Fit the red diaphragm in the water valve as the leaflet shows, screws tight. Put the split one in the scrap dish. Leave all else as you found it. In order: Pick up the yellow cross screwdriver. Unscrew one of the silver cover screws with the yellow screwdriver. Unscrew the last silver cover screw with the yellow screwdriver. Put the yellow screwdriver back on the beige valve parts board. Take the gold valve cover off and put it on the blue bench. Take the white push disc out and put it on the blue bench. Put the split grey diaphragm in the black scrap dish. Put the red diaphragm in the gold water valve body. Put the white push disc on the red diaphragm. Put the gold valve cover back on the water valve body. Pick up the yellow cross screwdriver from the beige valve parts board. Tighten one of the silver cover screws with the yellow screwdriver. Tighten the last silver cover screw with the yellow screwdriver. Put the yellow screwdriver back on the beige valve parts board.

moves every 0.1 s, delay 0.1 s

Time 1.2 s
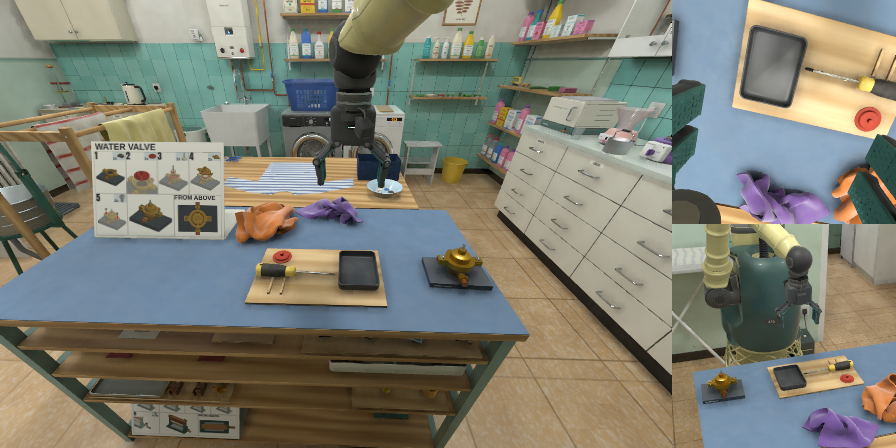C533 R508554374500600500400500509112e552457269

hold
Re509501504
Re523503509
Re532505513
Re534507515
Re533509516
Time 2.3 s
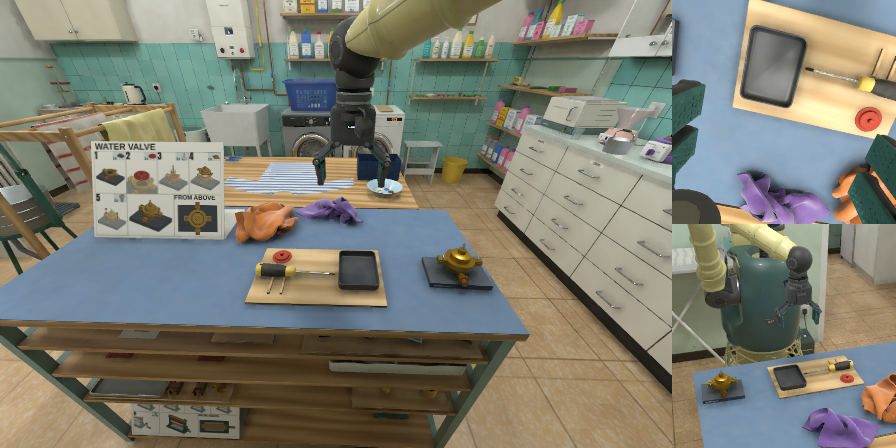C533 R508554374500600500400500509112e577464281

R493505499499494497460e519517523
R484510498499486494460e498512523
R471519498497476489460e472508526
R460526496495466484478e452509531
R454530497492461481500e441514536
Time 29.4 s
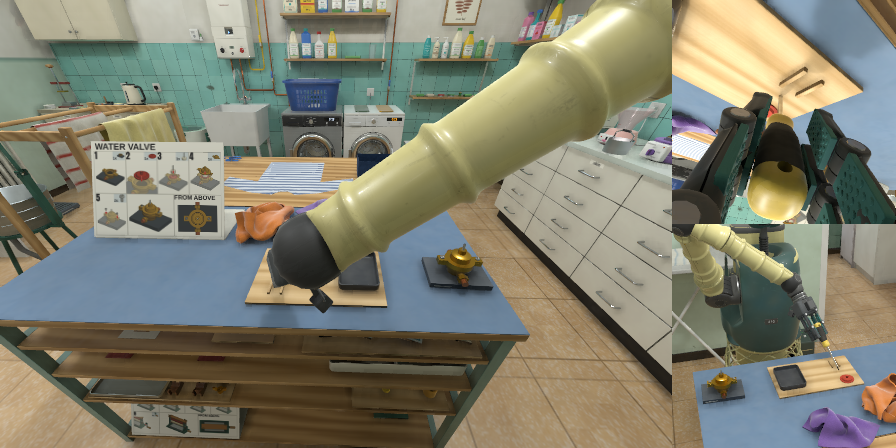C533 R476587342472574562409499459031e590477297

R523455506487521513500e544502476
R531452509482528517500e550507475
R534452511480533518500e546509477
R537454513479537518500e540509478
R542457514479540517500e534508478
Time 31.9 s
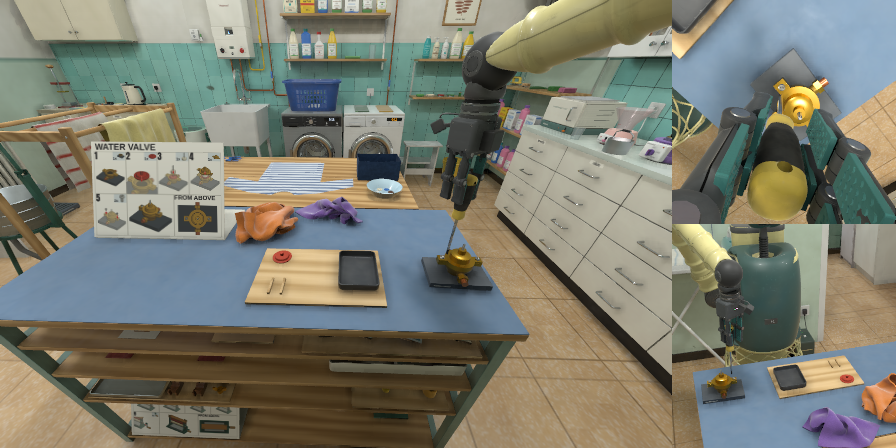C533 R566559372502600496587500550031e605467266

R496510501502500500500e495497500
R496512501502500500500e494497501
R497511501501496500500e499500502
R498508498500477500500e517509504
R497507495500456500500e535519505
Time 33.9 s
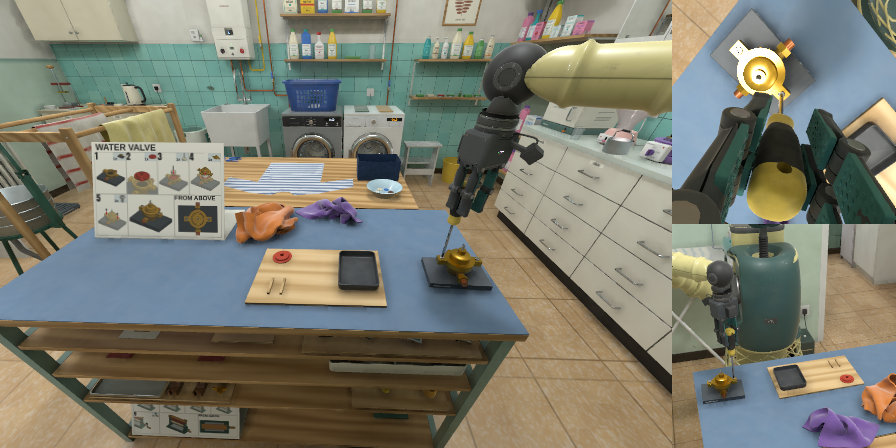C533 R569562367497600503414499448031e651508276

R505505505499447499500e507518512
R504505506499447499500e505517513
R503505505500447499500e504517513
R502505506500447499500e502515513
R501505506500447499500e500514514
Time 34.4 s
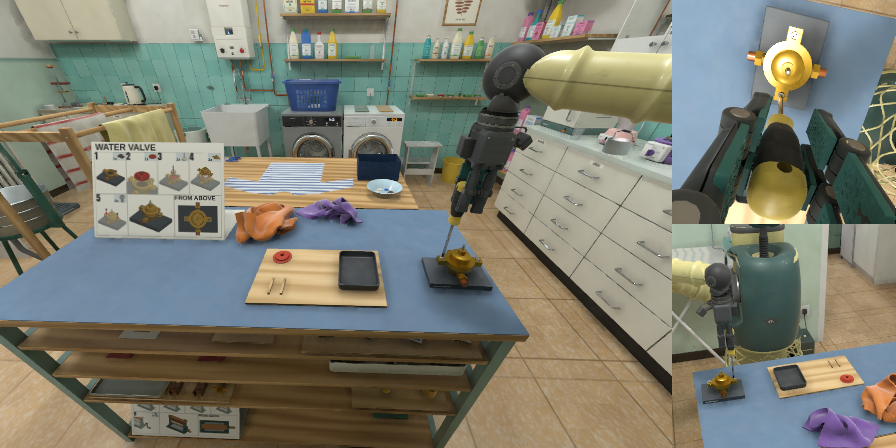C533 R571563369497600500495500400031e655517282

R499505507499447499500e499513515
R496503506499454498500e498510514
R499499502500479499500e497502507
R501495498500507499500
R504494495500532500500
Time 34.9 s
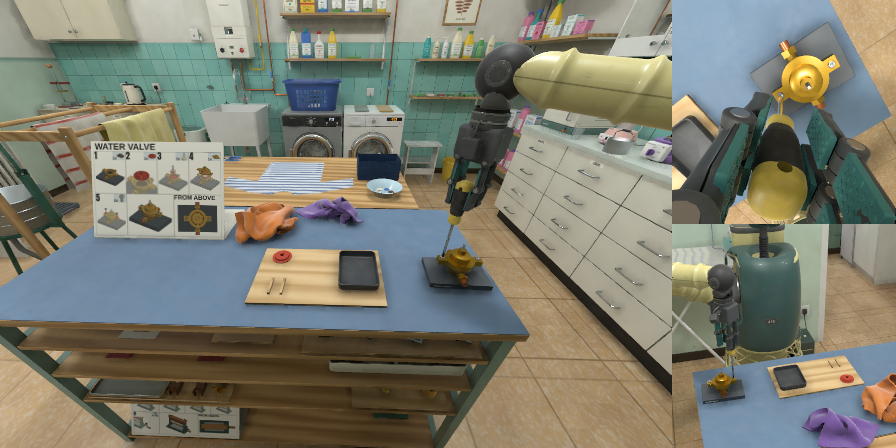C533 R570562372498600498557500418031e654522287

R501496494500546499500e499489490
R499499493500551499500e500489489
R500500494499552500500e499487488
R498499493500553500500e497485487
R497499493500553500500e495484488
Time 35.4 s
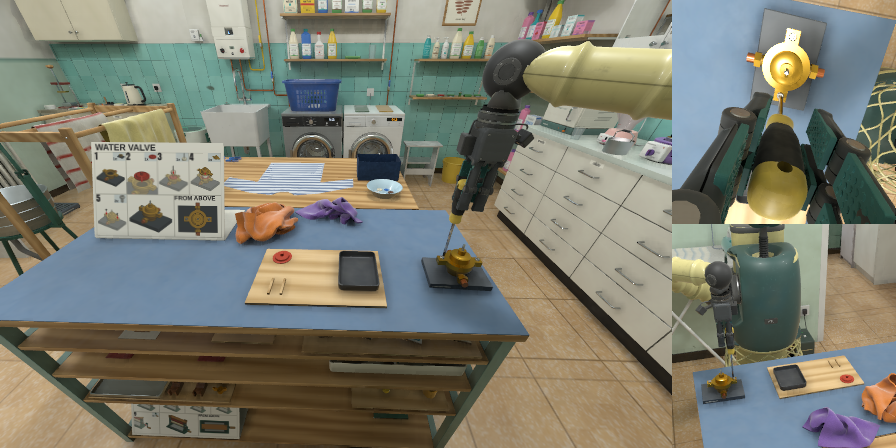C533 R571561369497600499474499404031e654516282

R495500494500553500500e494483488
R494499495500553500500e492482490
R494500496500553500500e490480491
R493499498500553500500e488478491
R493499499500553500500e485477491
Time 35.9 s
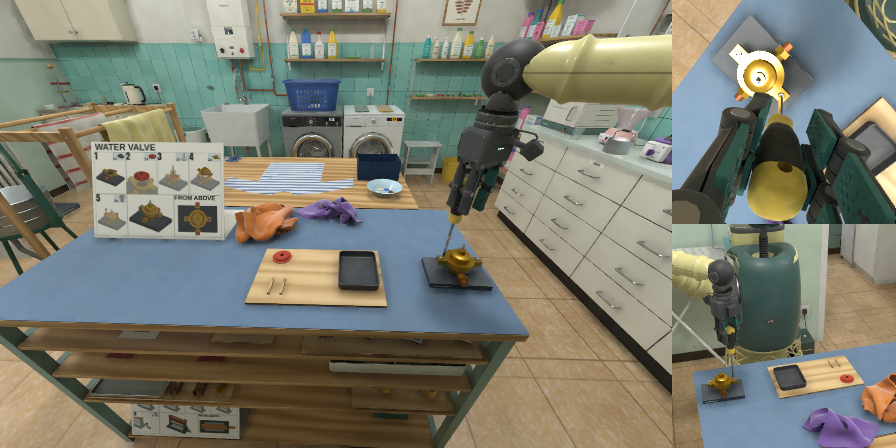C533 R568561366498600502405499469031e650506276

R493499500500554500500e482475492
R493499502500555500500e479473493
R494499503500555500500e476472494
R494500505500556500500e474472494
R496499506500557500500e471471494
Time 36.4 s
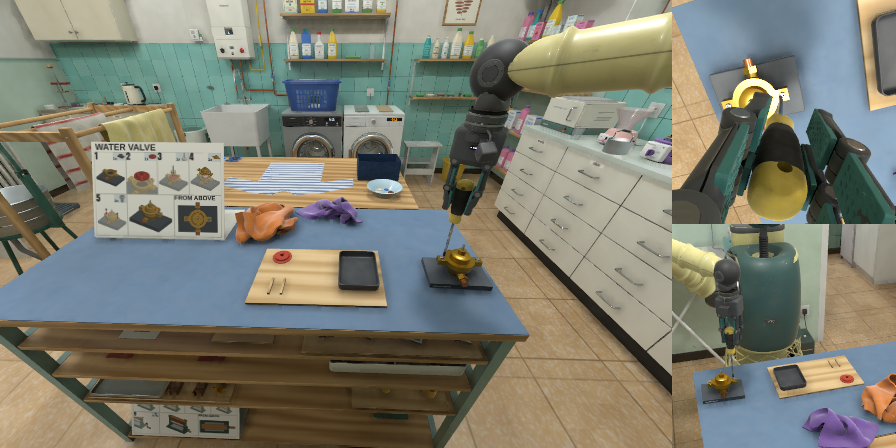C533 R565561367501600502423499564031e640493272

R495499507500557499500e468471493
R496499507500558499500e465471493
R498499506501558499500e463471493
R501499506501558500500e462472492
R503500507500558500500e460474493
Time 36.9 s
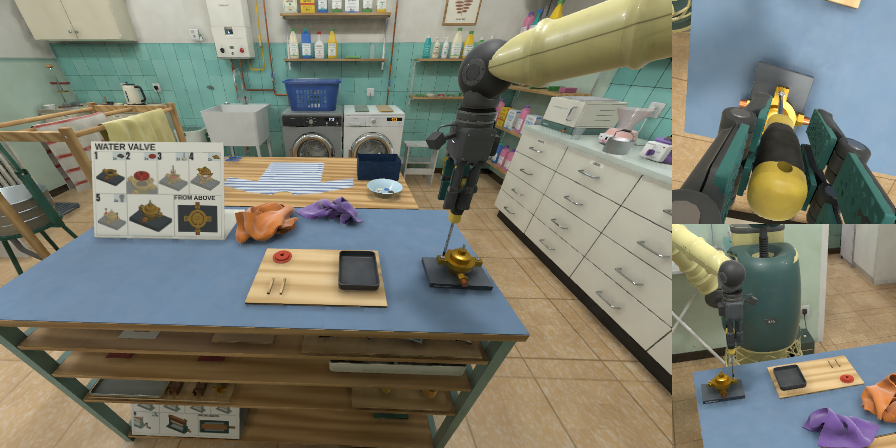C533 R564561370503600500520499598031e622477269

R504499506500558500500e458476494
R504499505500554499500e459478494
R502499502500534499500e473486496
hold
R502500499501502500500
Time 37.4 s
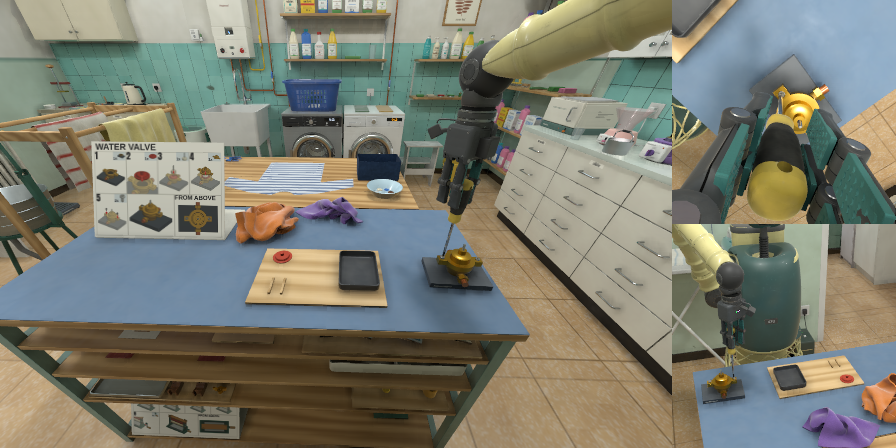C533 R566561373502600498587499550031e603466266

hold
R499499499
hold
hold
hold
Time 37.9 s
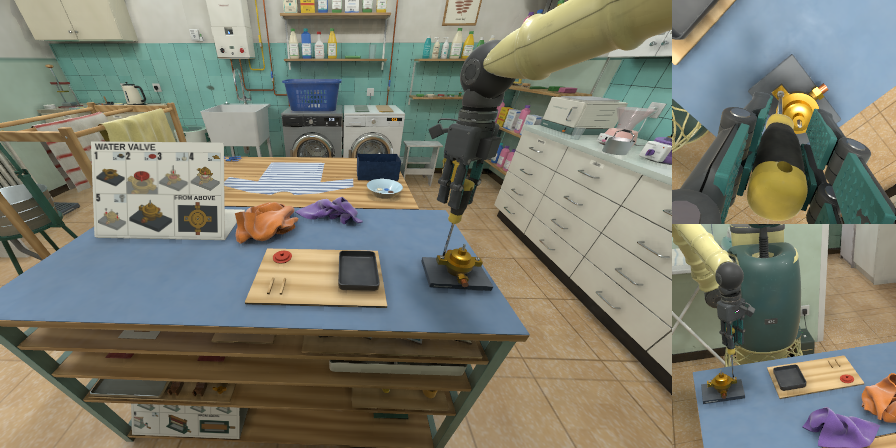C533 R566561373502600499587499550031e603466265

R499500500
hold
hold
hold
R500504500e495499503
R499508501499495500500e494499504
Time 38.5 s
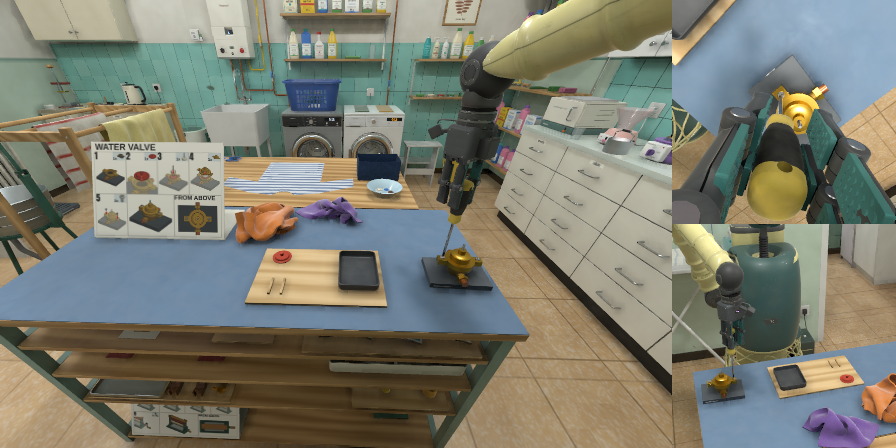C533 R565562373502600499587499550031e602466266

R496507500499476499500e511506505
R495506496500456500500e532516505
R496506493500445501500e546524504
R499506491500441502500e551529505
R500506492499439502500e550532507
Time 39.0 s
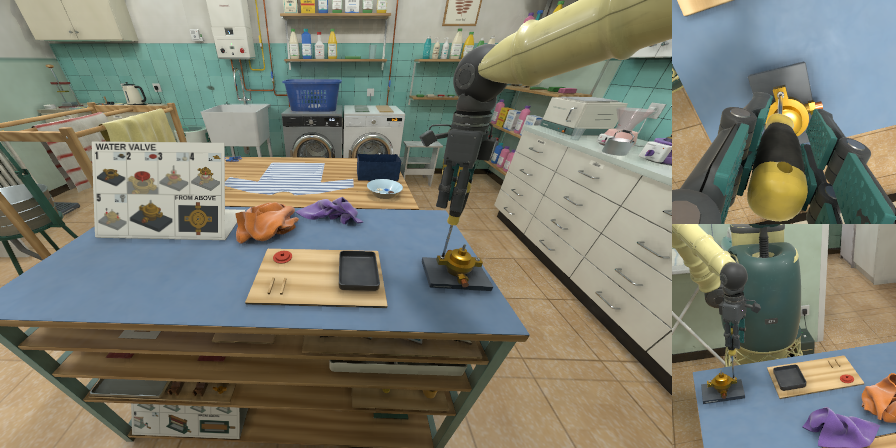C533 R564562372504600500548498588031e611470268

R501506493498439502500e547534509
R501506493498440501500e543535509
R502506493498442501500e540535509
R505506494498442502500e537535509
R507506496497442502500e535535509
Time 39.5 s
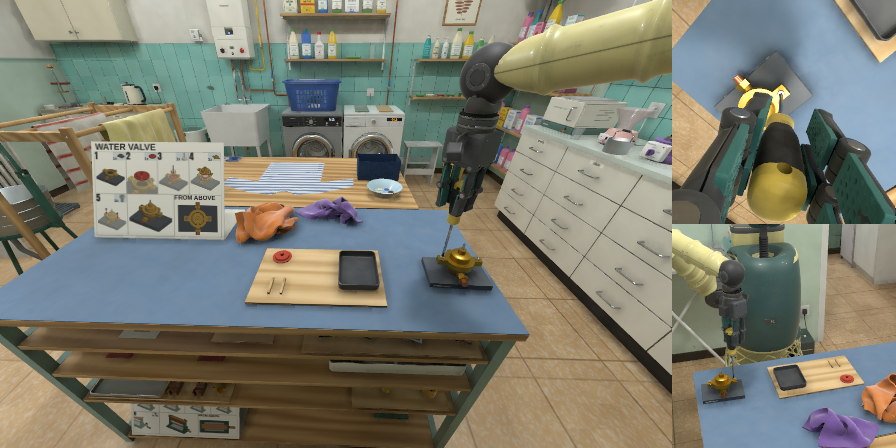C533 R564562368504600504444499583031e632485270

R507506497497443501500e530534510
R506506497498444500500e526532510
R507506498498445500500e522529509
R508506499498446500500e519528510
R508506501498448500500e512520509
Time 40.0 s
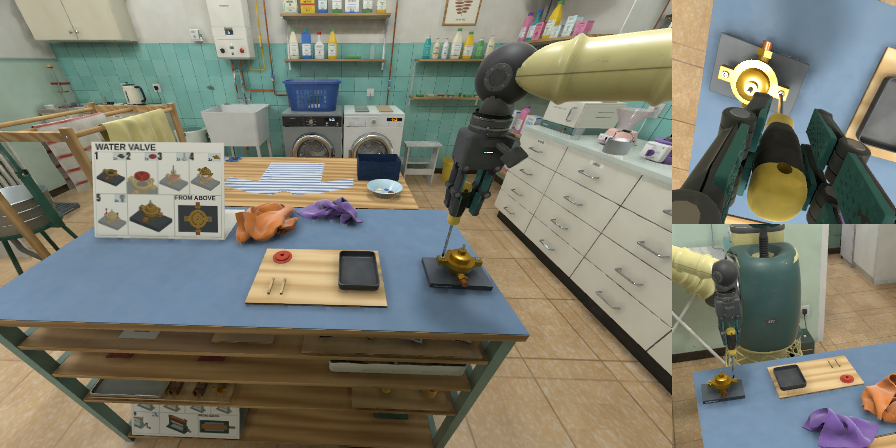C533 R567562366499600504400500493031e647501274

R506506503498451499500e507514508
R506505504498453499500e505514510
R505505506498452499500e505516512
R505506506499450499500e505517514
R502506506500448498500e505517514
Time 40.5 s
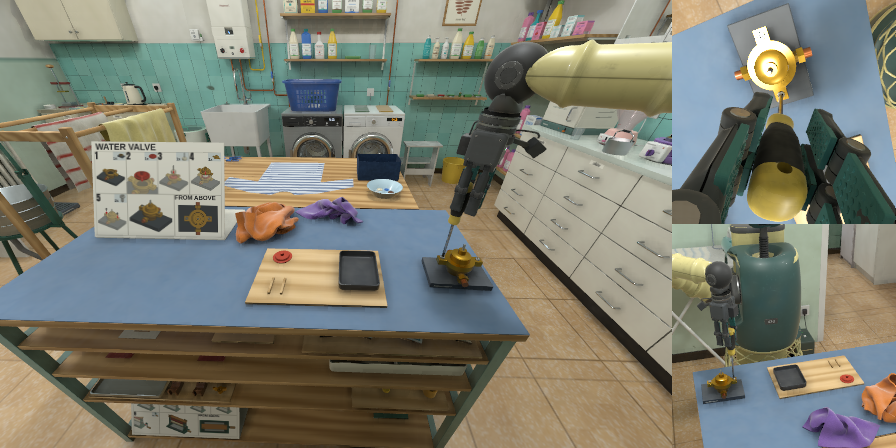C533 R570562368496600501444499417031e652510277

R500505507500447498500e503516515
R500506507500447499500e501515515
R500506507500446500500e502515514
R498506506500449500500e501514513
R500502504500471500500
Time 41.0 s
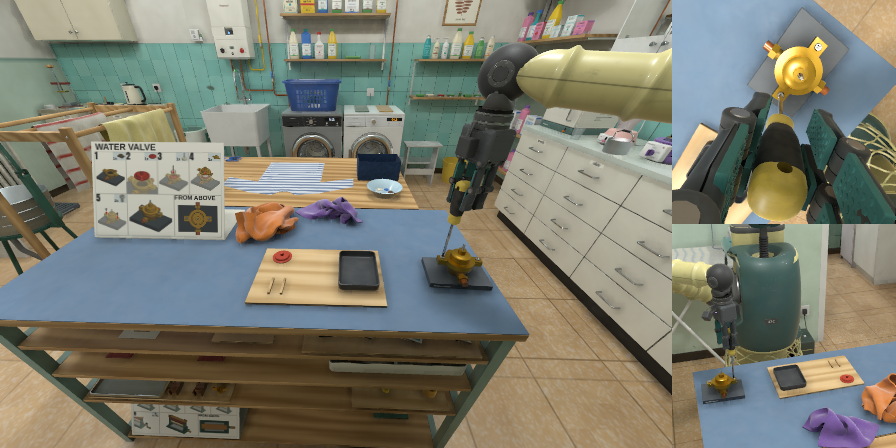C533 R571562371497600498537499407031e653518285

R500497499501499499500
R502495496501525499500
R502495495500543499500e500488488
R500498493500551499500e500488488
R500500493500553500500e499486486
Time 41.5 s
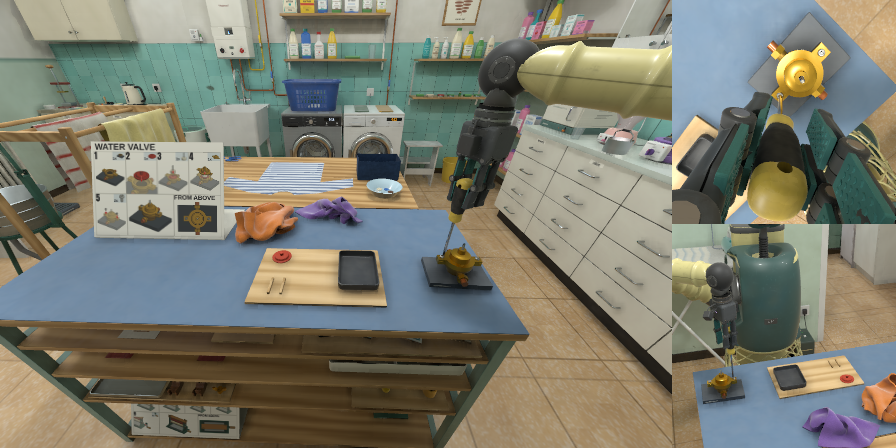C533 R571561371498600498528499404031e653516284

R499499492500553500500e497485486
R497499493500553500500e496484487
R496500494500551500500e494483488
R495499495500548500500e494486492
R495498496500544500500e495490495
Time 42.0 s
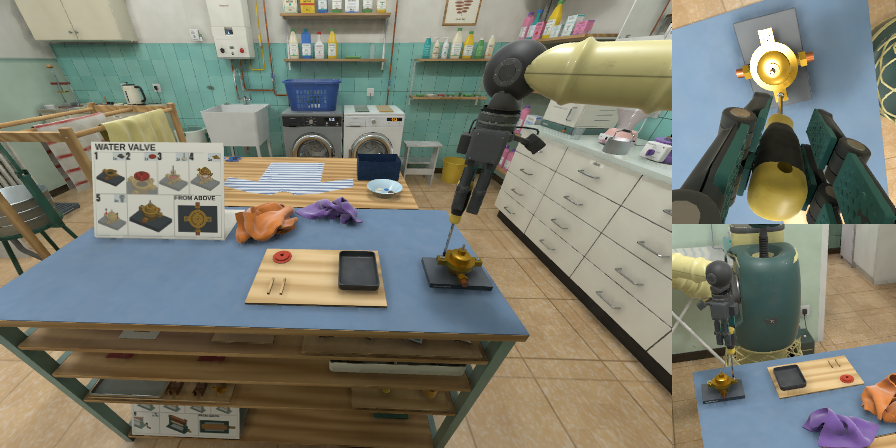C533 R570561367497600501436499423031e651508277

R494499497500545500500e492487494
R493500498500549500500e488481493
R492499499500552500500e484476492
R492499501500554500500e481474492
R493500502500555500500e477473493
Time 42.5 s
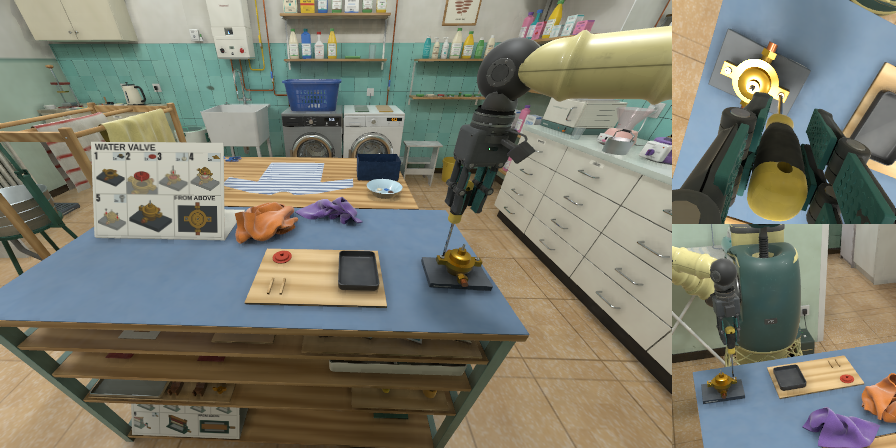C533 R567561366499600503400499502031e646500273

R493500503500556500500e475472493
R494499504500556500500e472471493
R495498505500556500500e469470493
R497499507500558500500e466470493
R499499508500558500500e464471493
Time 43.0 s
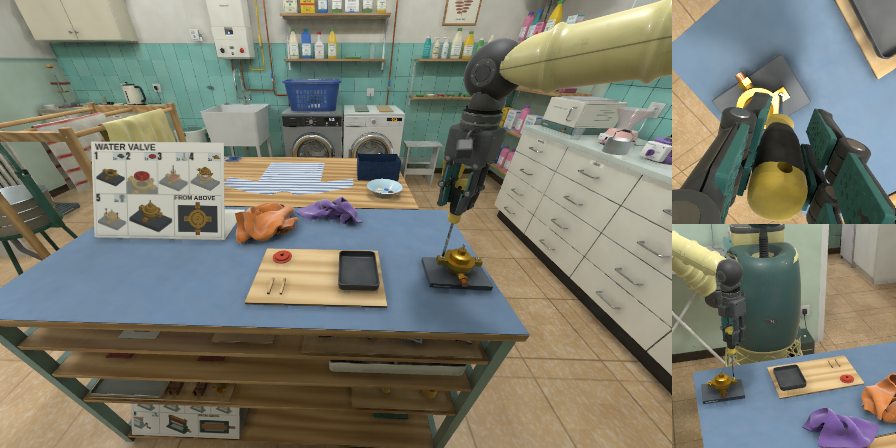C533 R564561368501600501451499587031e631484270

R499499507500555499500e464474494
R500499506500547499500e467478495
R500499504501540499500e468480494
R502499503501538500500e463478493
R504499505500545500500e457477493
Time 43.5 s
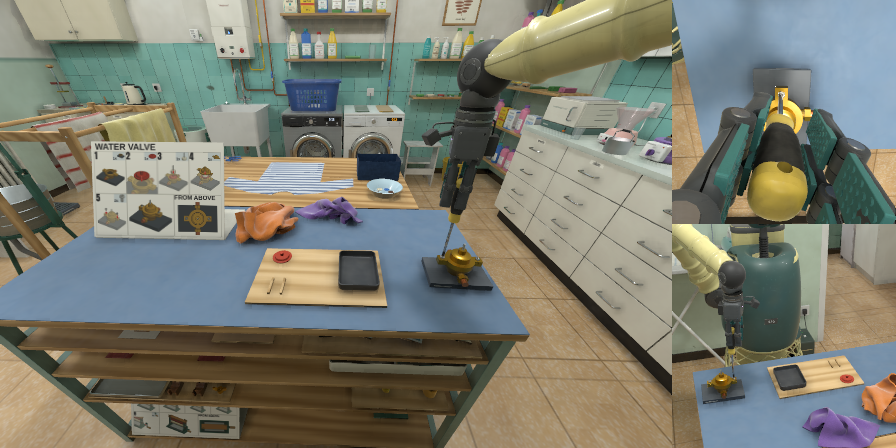C533 R564561371502600499542500591031e613471267

R505499505500549500500e456480496
R503500503500533499500e472488497
hold
hold
R500499500500500500500
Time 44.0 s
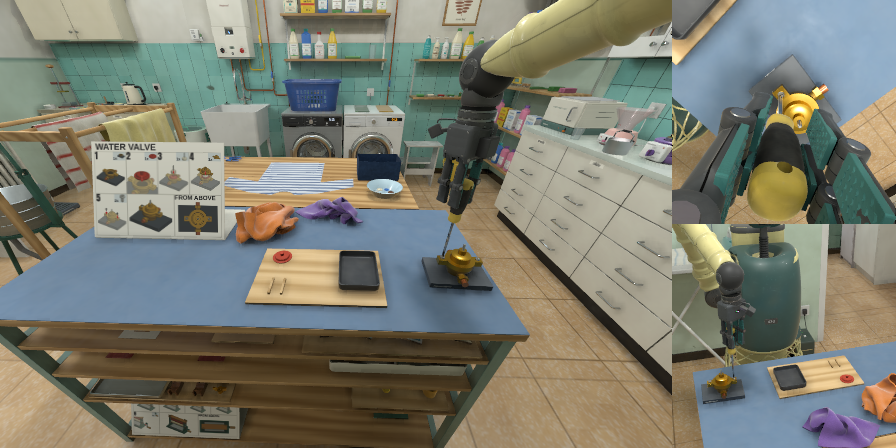C533 R565561373502600498587499550031e597463265

R499500500
R499504499e495498501
R500508499500495500500e495499501
R498506498500476500500e513506502
R496505496500456500500e534515504
